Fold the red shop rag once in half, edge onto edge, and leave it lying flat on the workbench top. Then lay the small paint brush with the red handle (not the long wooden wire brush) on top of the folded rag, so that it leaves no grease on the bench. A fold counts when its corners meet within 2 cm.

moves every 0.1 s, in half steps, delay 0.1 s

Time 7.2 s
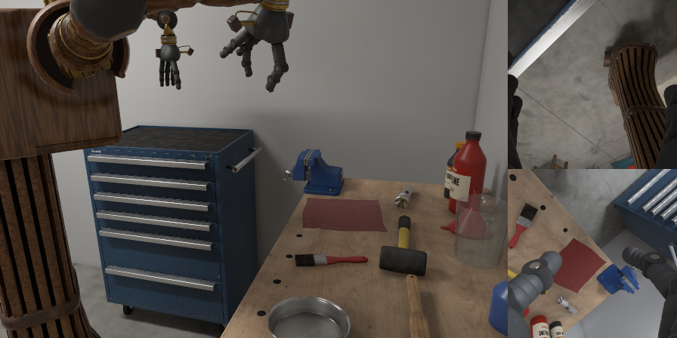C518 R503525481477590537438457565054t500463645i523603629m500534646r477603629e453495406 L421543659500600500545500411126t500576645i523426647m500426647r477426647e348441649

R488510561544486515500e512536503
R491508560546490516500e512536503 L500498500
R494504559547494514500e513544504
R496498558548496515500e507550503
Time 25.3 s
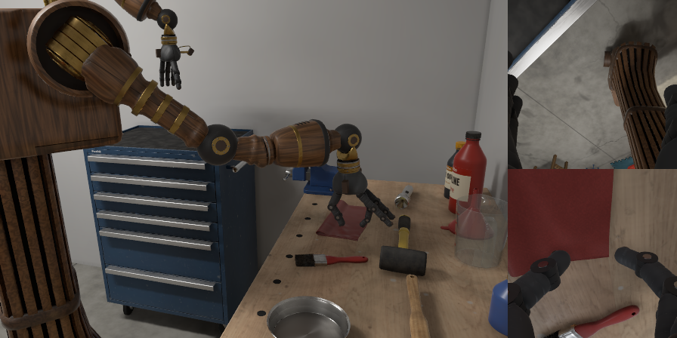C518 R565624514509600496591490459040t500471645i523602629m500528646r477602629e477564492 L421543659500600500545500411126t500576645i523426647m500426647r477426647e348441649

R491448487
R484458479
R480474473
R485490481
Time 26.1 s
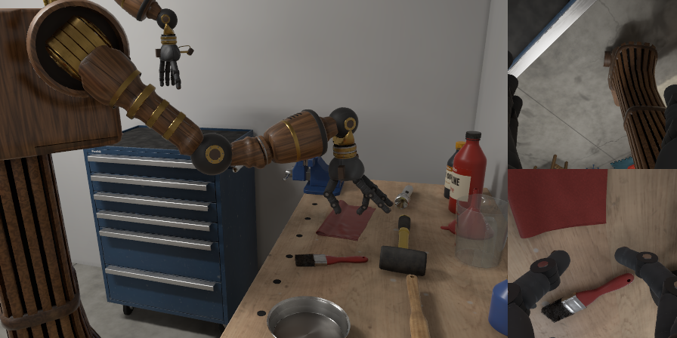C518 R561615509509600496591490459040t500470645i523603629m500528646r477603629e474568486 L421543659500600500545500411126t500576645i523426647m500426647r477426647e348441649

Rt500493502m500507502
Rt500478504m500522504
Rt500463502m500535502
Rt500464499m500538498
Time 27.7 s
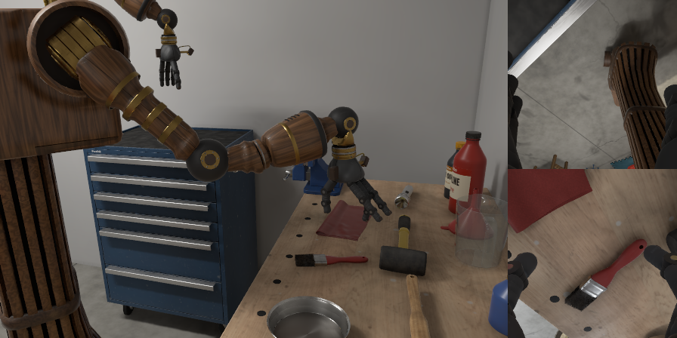C518 R557613499506600495567492426092t500441645i523603629m500550647r477603629e472569477 L421543659500600500545500411126t500576645i523426647m500426647r477426647e348441649

R487504467502534501500t500508500m500488492
R488504465502534501500t500509500m500486485
R487506467504532502500t500509500m500488488
R488506470502532501500t500509497m500496493
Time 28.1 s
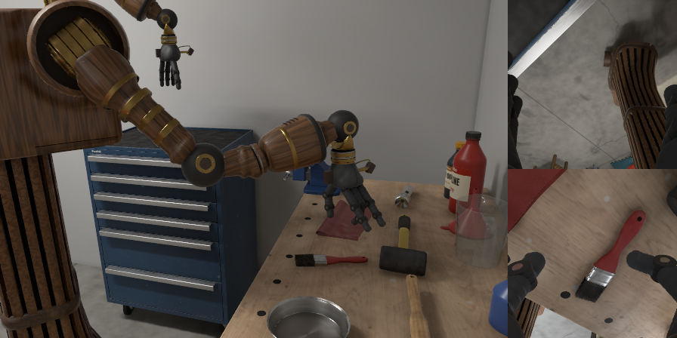C518 R554614492504600496546494411065t500450645i523603629m500532633r477603629e470570471 L421543659500600500545500411126t500576645i523426647m500426647r477426647e348441649

R488510470502532501500t500510493m500497497
R488512470502532501500t500510490m500497499
R488514470501532503500t500511487
R490516471501532503500t500510491m500499500
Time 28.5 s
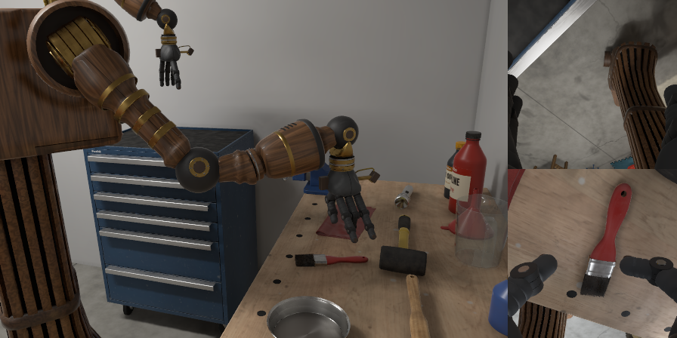C518 R551617485501600496522496403048t500463636i523603629m500529631r477603629e468571465 L421543659500600500545500411126t500576645i523426647m500426647r477426647e348441649

R491516473502530501500t500503500i500499501m500496498r500499501
R492516476502526501500t500496503i500500499m500499500r500500499
R494508486502516501500t500500497
Rt500502496m500501501
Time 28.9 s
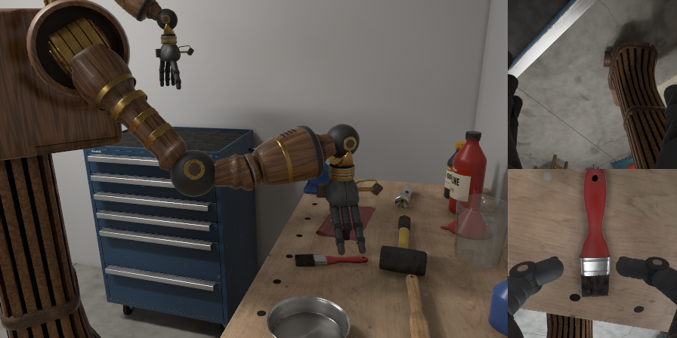C518 R549620480500600497504497400044t500465633i523600631m500527630r477600631e467571460 L421543659500600500545500411126t500576645i523426647m500426647r477426647e348441649

Rt500504496i500502498r500502498
Rt500499500
R500500500t500501500i500502498m500496499r500502498 L500500500
R500510500t500502500i500504496m500501500r500504496e500510500 L500510500e500510500
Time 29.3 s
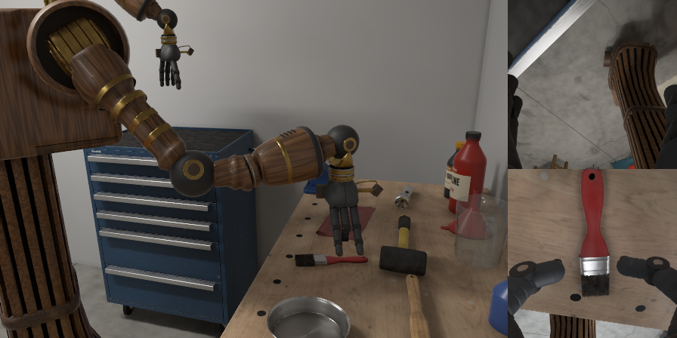C518 R549620480500600497504497400042t500468630i523599633m500527631r477599633e467571460 L421543659500600500545500411126t500576645i523426647m500426647r477426647e348441649

R500526500m500501500e500528500 L500526500e500528500
R500540500t500502499i500504496r500504496e500540500 L500540500e500540500
R500544500e500542500 L500544500e499544502
R500542500e500542500 L500542500e499542502
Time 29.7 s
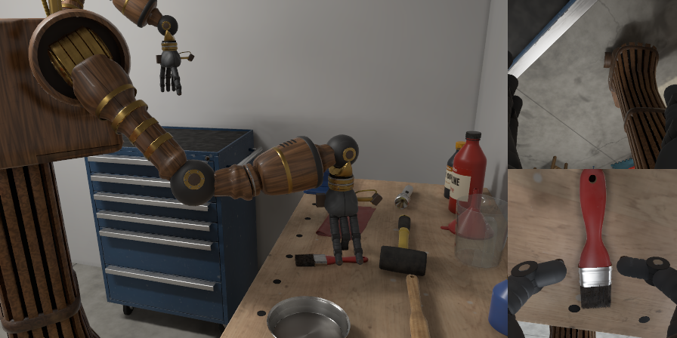C518 R549628480500600497504497400040t500470629i523598633m500528630r477598633e467579460 L421552659500600500545500411126t500576645i523426647m500426647r477426647e348449650

R500532500e500538500 L498532499e499536497
R498514499e501522498 L498514499e499520497
Ri500504496r500504496
hold
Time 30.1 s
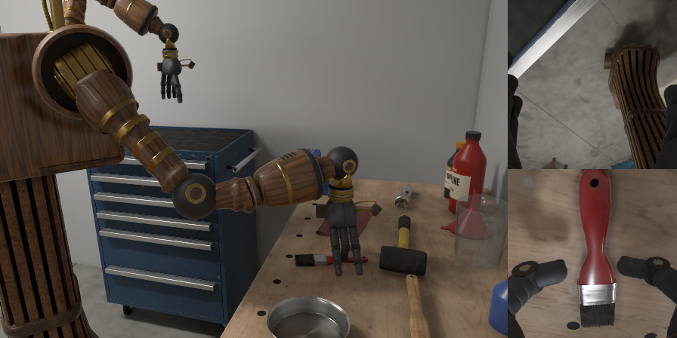C518 R549632480500600497504497400040t500470629i523598633m500528630r477598633e467584460 L421556659500600500545500411126t500576645i523426647m500426647r477426647e348454649

hold
hold
R501510498496502494500t500503500i500505496m500498500r500505496
R499518497494502488500t500502500
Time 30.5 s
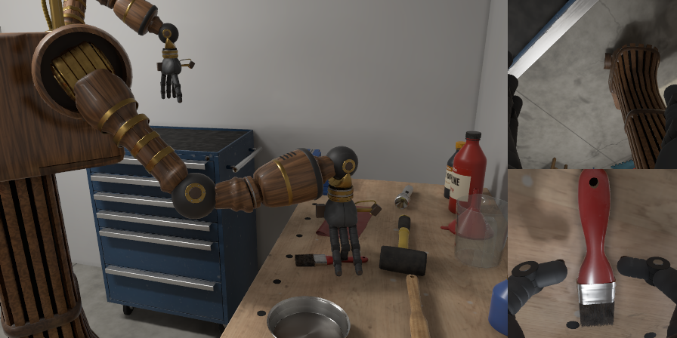C518 R549633480502600496503496400039t500470629i523598633m500527630r477598633e466584460 L421556660500600500545500411126t500576645i523426647m500426647r477426647e348454649

R499520497494502484500t500504499i500502498m500494498r500502498
R499516497494502484500t500501500i500503497m500499500r500503497
R498510499t500502499i500501499m500496499r500501499
Rt500499500i500504497m500500501r500504497
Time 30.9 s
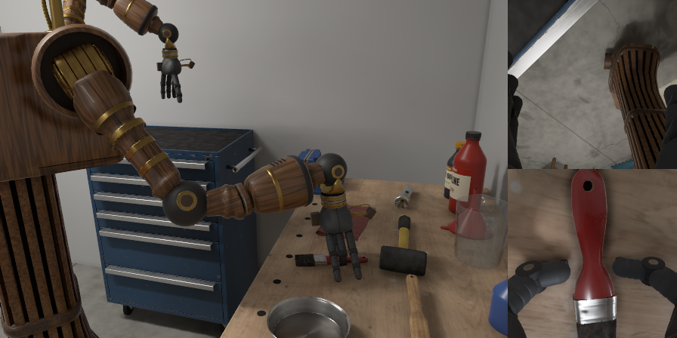C518 R549637479511599492501492400033t500473629i523599633m500524630r477599633e461588459 L421556659500600500545500411126t500576645i523426647m500426647r477426647e348454649

Rt500502499i500502498m500496499r500502498
Rt500500501i500503497m500499500r500503497
Rt500503500i500499500m500496499r500499500
Rt500505501i500502498m500496501r500502498
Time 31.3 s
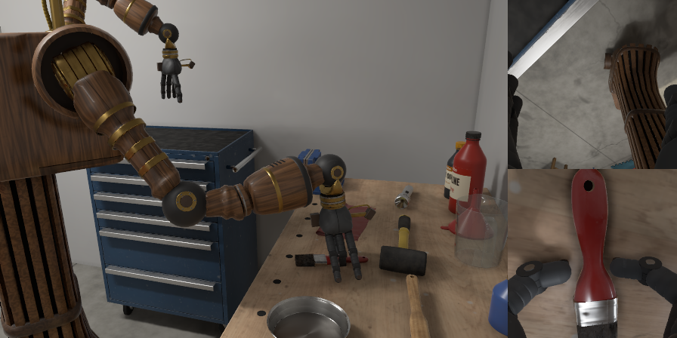C518 R549637480511599492501492400030t500474629i523601630m500521629r477601630e461588459 L421556659500600500545500411126t500576645i523426647m500426647r477426647e348454649

hold
Rt500504500m500496501
Rt500504500m500496501
Rm500495500
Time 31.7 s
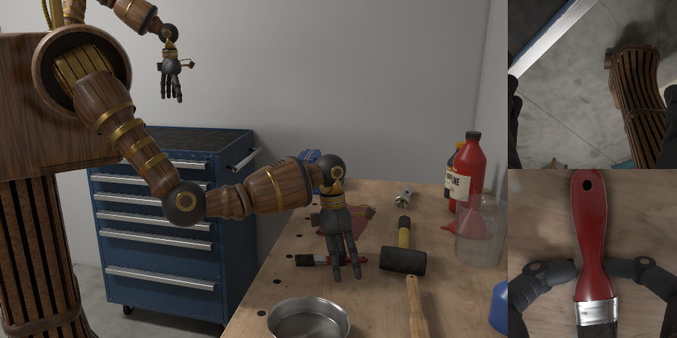C518 R549637480511599492501492400021t500479629i523602629m500517631r477602629e461588459 L421556659500600500545500411126t500576645i523426647m500426647r477426647e348454649

Rt500504500m500495500
Rt500504500m500498500
Rt500501499i500499501m500498499r500499501
Rt500502498i500496504m500495497r500496504
Rt500502497i500494505m500493496r500494505
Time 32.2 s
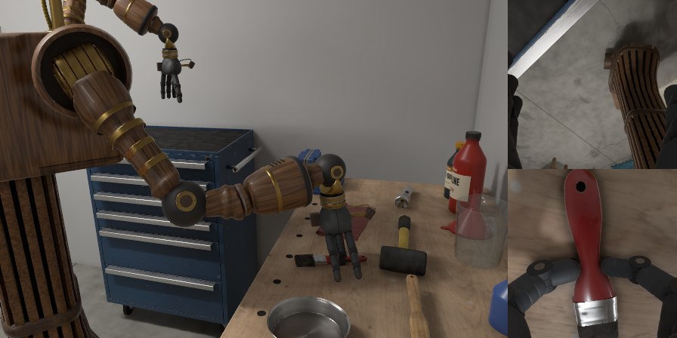C518 R549637480511599492501492400016t500481629i523602630m500514631r477602630e461588459 L421556659500600500545500411126t500576645i523426647m500426647r477426647e348454649

R500498500t500504497i500494505m500492496r500494505
R500492500t500504498i500494505m500493497r500494505
R500484500i500494505r500494505
R500480500t500504499i500493505r500493505
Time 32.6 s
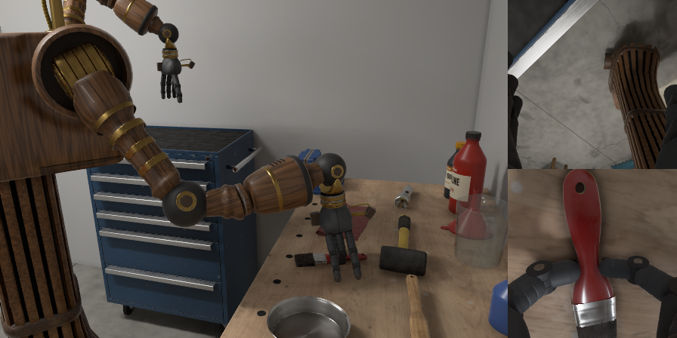C518 R549635480511599492501492400014t500481628i523595636m500513630r477595636e462587458 L421556659500600500545500411126t500576645i523426647m500426647r477426647e348454649

R498478499
R500472500
R500468500i500496503m500493496r500496503
R500478500i500495503r500495503
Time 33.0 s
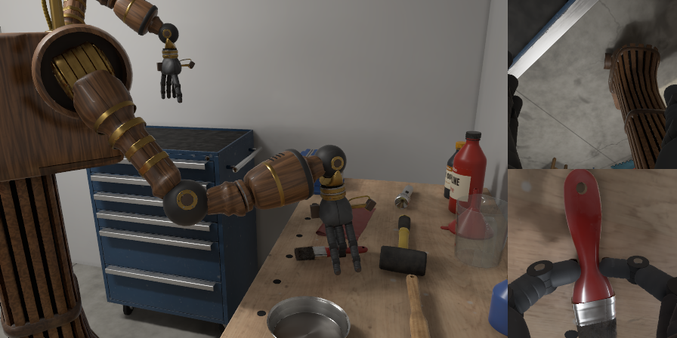C518 R549630480511599492501492400014t500481628i523589640m500513631r477589640e462587458 L421556659500600500545500411126t500576645i523426647m500426647r477426647e348454649

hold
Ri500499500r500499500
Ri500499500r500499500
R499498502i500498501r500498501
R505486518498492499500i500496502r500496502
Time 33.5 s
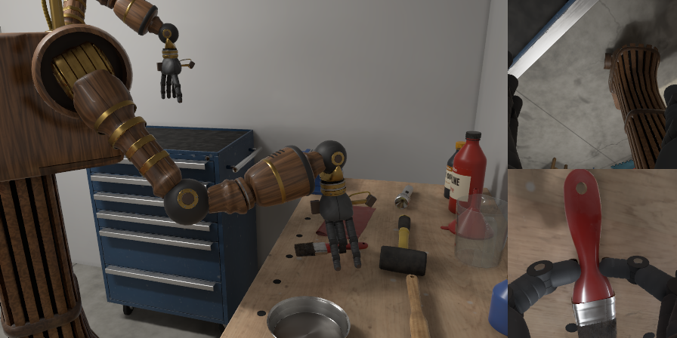C518 R549629480511599492501492400014t500481628i523584642m500513631r477584642e463586457 L421556659500600500545500411126t500576645i523426647m500426647r477426647e348454649

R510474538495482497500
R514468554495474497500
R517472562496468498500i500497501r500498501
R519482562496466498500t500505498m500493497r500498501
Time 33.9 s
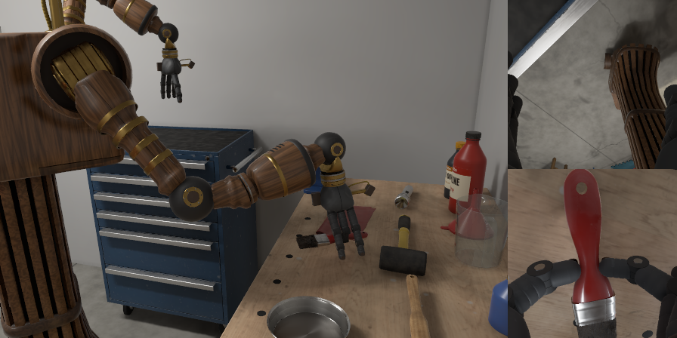C518 R552623489514599491517489402009t500483628i523581644m500509628r477581644e466586467 L421556659500600500545500411126t500576645i523426647m500426647r477426647e348454649

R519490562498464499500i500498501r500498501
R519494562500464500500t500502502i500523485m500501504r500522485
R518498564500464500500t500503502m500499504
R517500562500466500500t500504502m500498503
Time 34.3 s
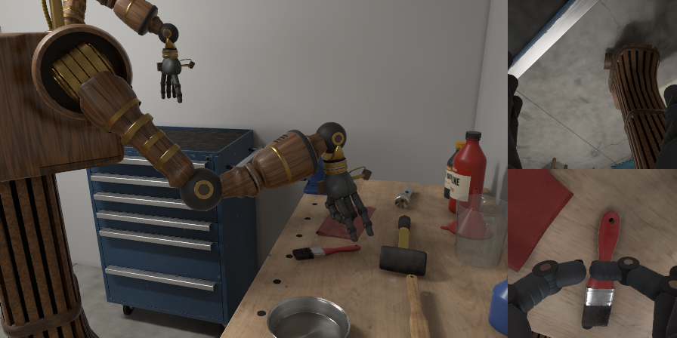C518 R557621503516599494543488410003t500486628i523590639m500506629r477590639e470585480 L421556659500600500545500411126t500576645i523426647m500426647r477426647e348454649

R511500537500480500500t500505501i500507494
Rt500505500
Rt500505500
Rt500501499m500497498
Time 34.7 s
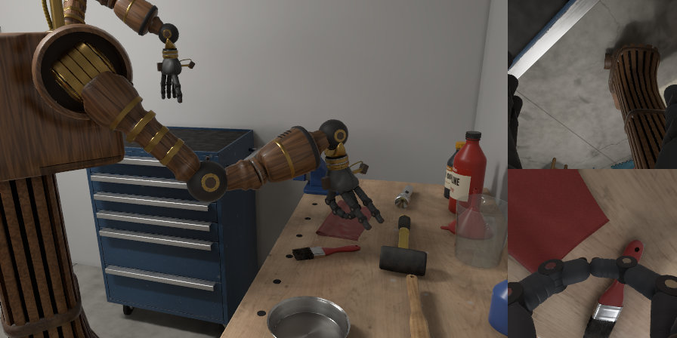C518 R559622509516599496554488417000t500490630i523602630m500505631r477602630e471584483 L421556660500600500545500411126t500576645i523426647m500426647r477426647e348454649

R496496494502504501500i500499501m500497498r500499501
R489488481504512502500t500493499m500506499r500499500
R482484469507520503500t500485501i500501500m500517500r500500499
R474484456511524505500t500481501m500522500r500501499
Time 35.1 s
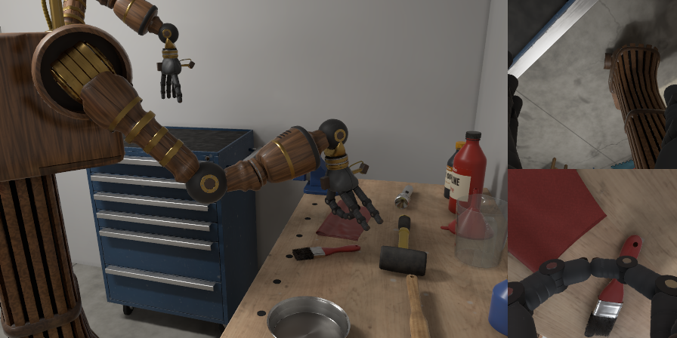C518 R558621508516599497550489414000t500489629i523602630m500506631r477601630e470584481 L421556660500600500545500411126t500576645i523426647m500426647r477426647e348454649

R472490448510526507500
R473496447510526507500t500490500
R476502453511524505500
R477506460509522504500
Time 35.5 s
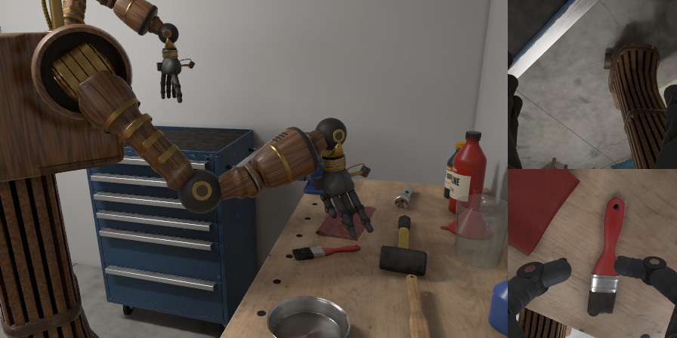C518 R551618496511599502531499405038t500472630i523602630m500527631r477603629e467585464 L421556659500600500545500411126t500576645i523426647m500426647r477426647e348454649

R483508472506518505500t500499500
R491506487503510504500
hold
hold
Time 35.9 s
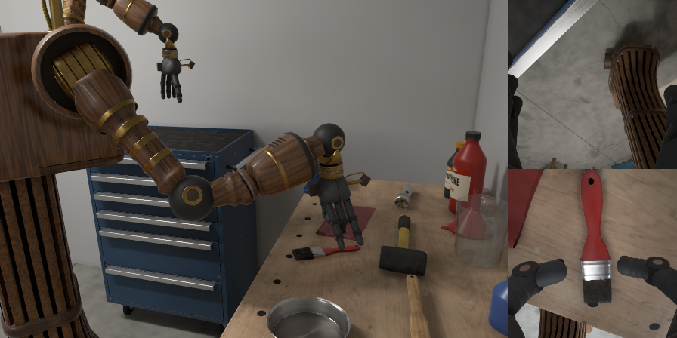C518 R548620491509599505520503402040t500470629i523602630m500527631r477602629e465585459 L421556659500600500545500411126t500576645i523426647m500426647r477426647e348454649

R500520500497500501500t500504500m500497500
R501540498492502503500t500503499i500500499m500497499r500499501
R501550498490502502500t500503500i500501499m500497500r500501500
R500550500492502503500t500502499i500501499m500497499r500499501
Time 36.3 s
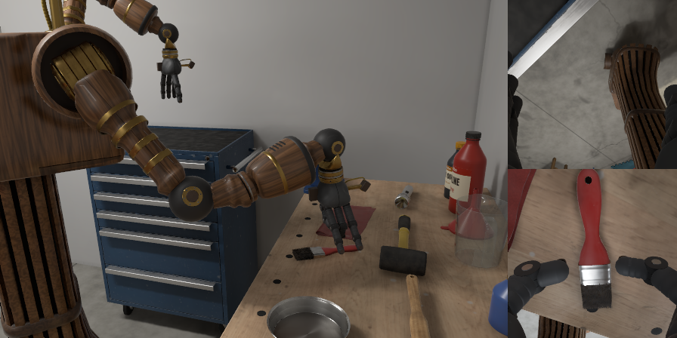C518 R548626491508600502519500402035t500472629i523600631m500525631r477602629e464587463 L421556659500600500545500411126t500576645i523426647m500426647r477426647e348454649

R500542500495502502500t500501500m500499500r500500499
R500528500t500501499m500497499r500499501
R498524499t500501500i500503497m500501500r500503497
R498522499
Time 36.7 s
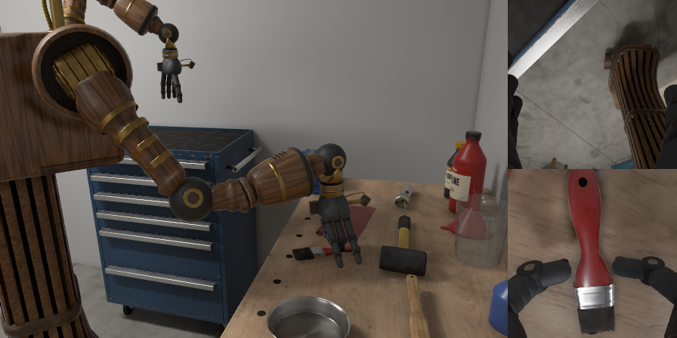C518 R548634491507600498518497402032t500474629i523600632m500523630r477600632e463588465 L421556660500600500545500411126t500576645i523426647m500426647r477426647e348454649

R500512500r500503498
Ri500504496r500503497
Rr500501499
Rt500505500i500503497m500496501
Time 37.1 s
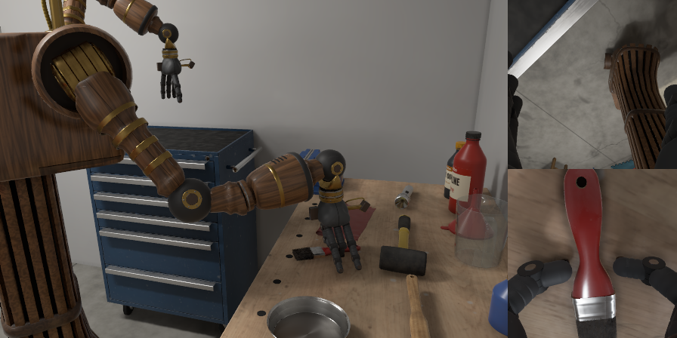C518 R548637491507600498518497402033t500474629i523600632m500524630r477603629e463588466 L421556659500600500545500411126t500576645i523426647m500426647r477426647e348454649

hold
Rm500495500
Rt500503500m500495500
Rt500502500i500503497m500495500
